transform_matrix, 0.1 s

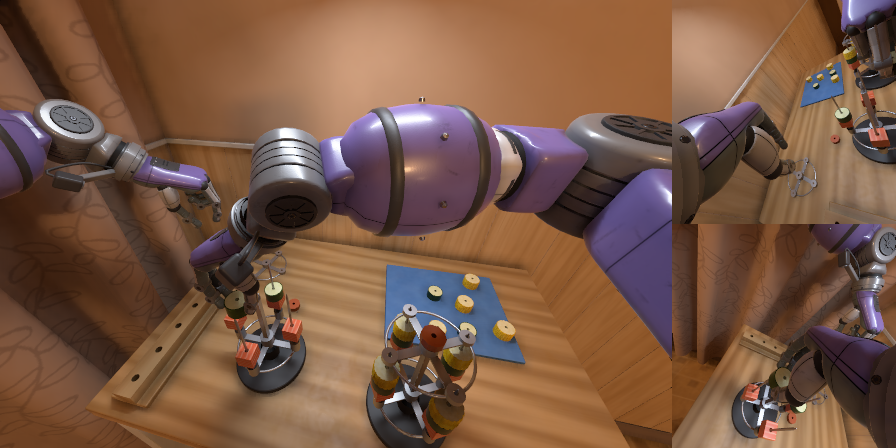R 338 142 247, 0 0 -100, 38 93 0, 29, tips 15 24 124, 24 67 125, 6 69 125, -10 43 56. L 524 261 262, 13 -10 -99, -36 92 -14, 10, tips 15 -29 124, 15 -65 125, 7 -43 74, -10 -40 66. Base. Camera 115 0 534, 82 0 -57, 0 -100 0
right matrix: -0.925 0.379 -0.004 0.338 0.379 0.925 -0.004 0.142 0.002 -0.005 -1.000 0.247; gripper: 0.029; thumb: 0.015 0.024 0.124; index: 0.024 0.067 0.125; middle: 0.006 0.069 0.125; ring: -0.010 0.043 0.056
left matrix: -0.924 -0.360 0.131 0.524 -0.374 0.922 -0.098 0.261 -0.085 -0.140 -0.986 0.262; gripper: 0.010; thumb: 0.015 -0.029 0.124; index: 0.015 -0.065 0.125; middle: 0.007 -0.043 0.074; ring: -0.010 -0.040 0.066
base: 0.000 0.000 0.000

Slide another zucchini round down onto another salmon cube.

right matrix: -0.926 0.378 -0.003 0.333 0.378 0.926 -0.001 0.150 0.002 -0.002 -1.000 0.243; gripper: 0.014; thumb: 0.015 0.033 0.122; index: 0.023 0.064 0.124; middle: 0.006 0.063 0.124
left matrix: -0.924 -0.360 0.131 0.524 -0.374 0.922 -0.098 0.261 -0.085 -0.140 -0.987 0.261; thumb: 0.015 -0.029 0.125; middle: 0.006 -0.043 0.074
